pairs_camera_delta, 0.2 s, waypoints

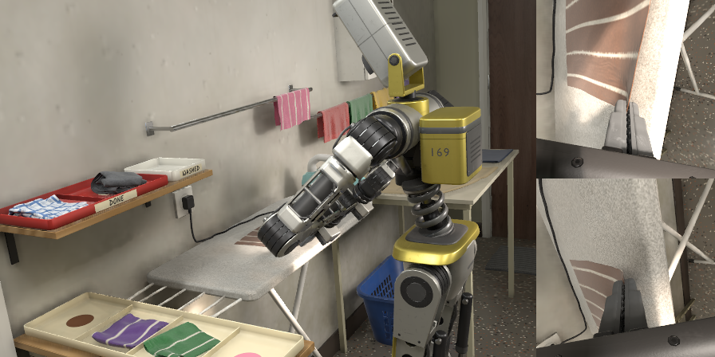R 217 129 1952, -56 61 56, 64 75 -18, 2. L 101 183 1777, -48 58 66, 56 78 -28, 2. Base. Camera 1513, -10 -97 -24

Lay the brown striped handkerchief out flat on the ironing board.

R: position x=+5 y=-1 z=+0 rotation rx=-0.2 ry=+0.6 rz=-0.3 grip=+15 | L: position x=-1 y=+1 z=-5 rotation rx=+0.3 ry=-0.4 rz=-0.3 grip=+10 | base forward=+0 left=+0 turn_left=+0.0
